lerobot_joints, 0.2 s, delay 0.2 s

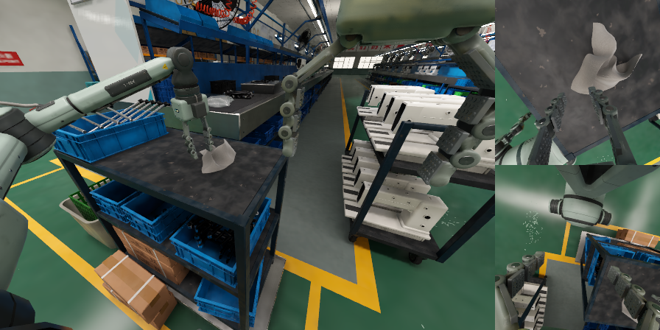R joints 131 22 -82 108 -47 98 -88, 333 5 1085, 0 0 -100, 0 100 0, 116. L joints 95 69 -73 101 -88 106 107, 523 382 948, 12 2 -99, 96 -26 11, 46. Torso joints 290. Camera 150 39 1175, 78 37 -51, 43 -90 0
{"right_j1.pos": 130.7, "right_j2.pos": 22.2, "right_j3.pos": -82.3, "right_j4.pos": 107.7, "right_j5.pos": -46.6, "right_j6.pos": 98.4, "right_j7.pos": -88.4, "right_grip.pos": 100, "left_j1.pos": 95.3, "left_j2.pos": 69.3, "left_j3.pos": -73.2, "left_j4.pos": 101.2, "left_j5.pos": -88.3, "left_j6.pos": 105.8, "left_j7.pos": 106.6, "left_grip.pos": 40, "t1.pos": 290.5}

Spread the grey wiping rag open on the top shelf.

{"right_j1.pos": 130.4, "right_j2.pos": 22.4, "right_j3.pos": -82.5, "right_j4.pos": 108.4, "right_j5.pos": -46.9, "right_j6.pos": 97.9, "right_j7.pos": -88.3, "right_grip.pos": 100, "left_j1.pos": 91.8, "left_j2.pos": 66.6, "left_j3.pos": -76.7, "left_j4.pos": 96.1, "left_j5.pos": -87.7, "left_j6.pos": 104.9, "left_j7.pos": 114.4, "left_grip.pos": 40, "t1.pos": 294.8}
